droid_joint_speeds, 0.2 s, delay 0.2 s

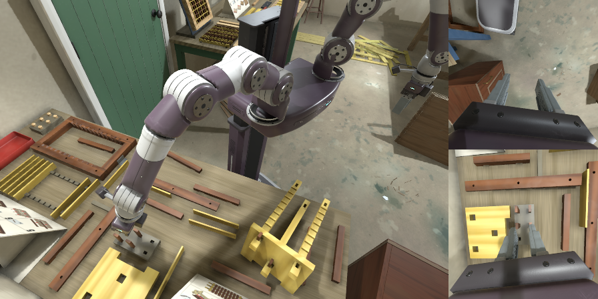R joints 89 54 22 65 -33 31 -94, 8 -719 149, -28 -19 -94, -55 83 -1, 26. L joints 27 9 29 114 0 28 -28, 334 328 272, 0 0 -100, 1 100 0, 54. Torso joints 833. Base. Camera 418 -701 845, -49 45 -75, 66 75 2

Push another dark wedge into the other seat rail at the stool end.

[0.12, 0.59, -0.32, -0.57, 0.28, 0.30, -0.21, 0.73, 0.00, 0.00, 0.00, 0.00, 0.00, 0.00, -0.01, 0.42, 0.000, 0.000, 0.000, 0.00]
